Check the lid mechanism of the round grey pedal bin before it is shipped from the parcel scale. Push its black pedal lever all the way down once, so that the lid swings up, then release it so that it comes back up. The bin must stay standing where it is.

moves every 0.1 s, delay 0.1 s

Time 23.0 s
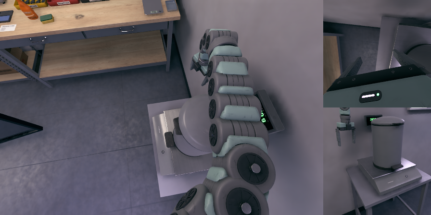C567 R553674370503600508547506412110e546581313

hold
B496502506
B484506520
B470512538
B458516552
B453517558
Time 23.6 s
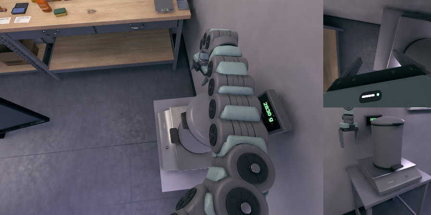C567 R553674370502600508547506412110e549581314

B454516557
B462514548
B475510532
B489504514
B492500507
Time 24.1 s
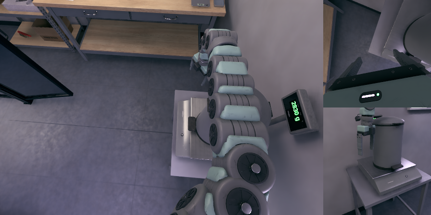C567 R553674370503600508547506412110e546581313

B482500513
B466502525
B453504535
B445504541
B441503543
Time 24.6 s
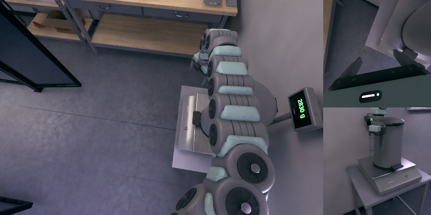C567 R553674370502600508547506412110e548581315

B442503543
B447503540
B455503533
B467502524
B481501515
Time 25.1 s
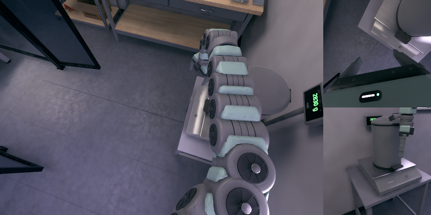C567 R553674370503600508547506412110e547581315

hold
hold
hold
hold
hold
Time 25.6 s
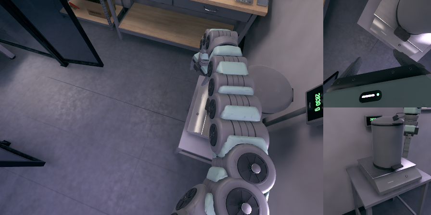C567 R553674370503600508547506412110e546581313

R502505504501502496460
R504510507501505492460
R505513509502508488460
R508513509503509485460
R508514505503510483460
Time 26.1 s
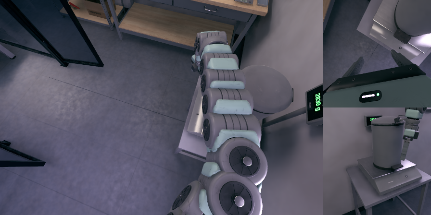C567 R555679373515598509540502409092e540581316

R506514500503510483460
R505513495503510482460
R503514489503510482460
R500514482503510483460
R500513478503510483460
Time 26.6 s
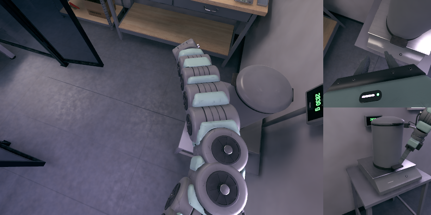C567 R557687370545589508523497403047e524587320

R498513472503510483460
R496513466503510483466
R495512462503510482500e474529485
R494511459503510483500e475532483
R493510462503508486500
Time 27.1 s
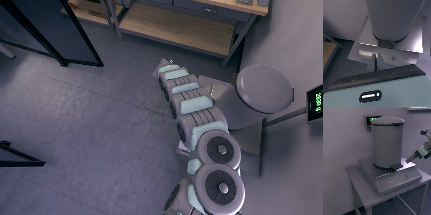C567 R555692353570572502505498400002e510598315

R494506470502506489500
R496503483
R499501493500502497500
hold
hold
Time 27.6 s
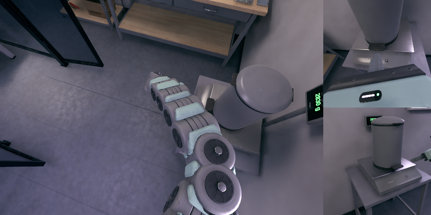C567 R553696343579562499498501400000e502607310

hold
hold
R513502500499498501500
R529505501499497500500
R544508501500496500500
R545512501501496501500
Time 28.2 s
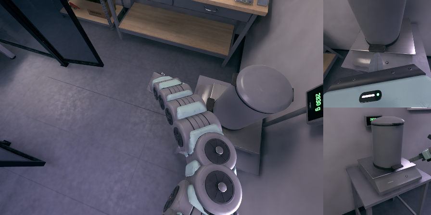C567 R559697343579562499500499400000e506607311

R545516501500496500500
R536521501500496500500
R524521501501495500500
R514520501501495501500
R506519501
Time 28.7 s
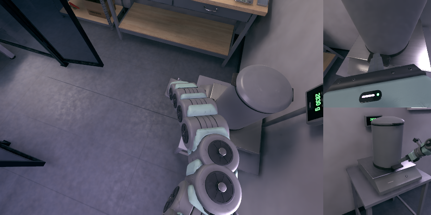C567 R579706343579562505507500400000e520613310

R502515502e505517492
R500512501
R500511499
R499510501
R500514498
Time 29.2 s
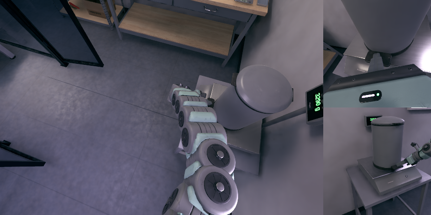C567 R581713344578562507509500400000e522621307

R498517496
R498518496
R497518496
R497518495
R498518495
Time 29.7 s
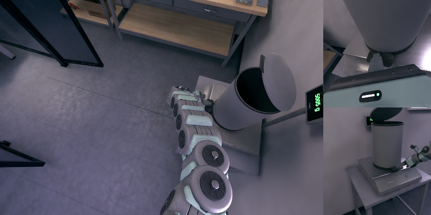C567 R581717344579561507509500400000e521627306

R499517495
R499514496
hold
R499509495
hold
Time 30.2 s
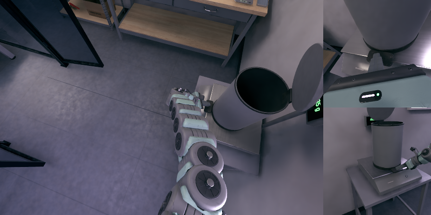C567 R581720345579561508509500400000e520632304

hold
R499502494499500502540
R499494494499500502540
R501485498500500501540
R499477502500501500540
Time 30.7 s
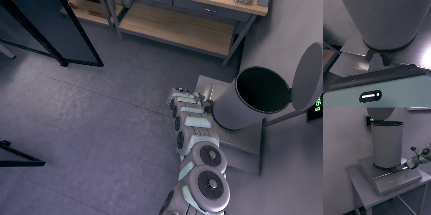C567 R580719343578562508510500400000e521628305

R495474501499501500540e499472506
R490473500499501500540
R483473501500501500540
R473475503500500500540
R465477502499500500540
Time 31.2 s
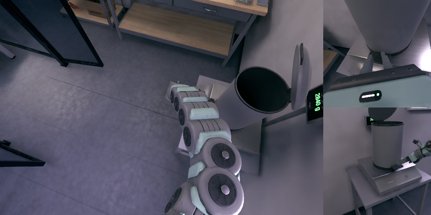C567 R576706344578562508510500400034e519613309

R460479503499501500540
R456480504500501500540
R456482503500501500540
R457486502499501500540
R460489502e471495501
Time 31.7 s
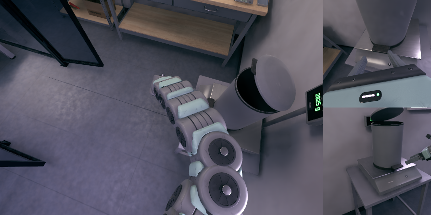C567 R558696345578562508510500401074e504603309

R467491501e475497501
R475494501e482499500
R487497500e489499501
Re495499501
hold
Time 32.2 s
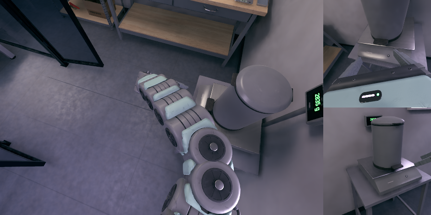C567 R541692347578563507510500400110e493601310

R501500500
hold
hold
hold
hold
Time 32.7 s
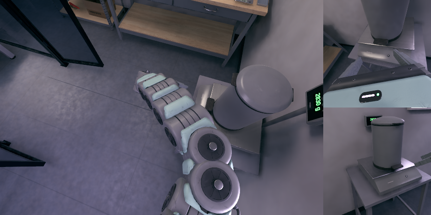C567 R541691347578562507509499400110e492601310

hold
hold
hold
hold
hold
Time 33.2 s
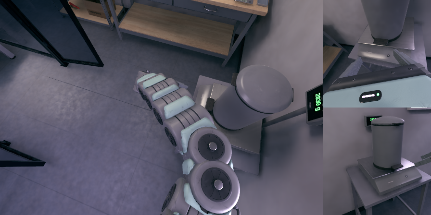C567 R541691347578562507509499400110e492601310

done
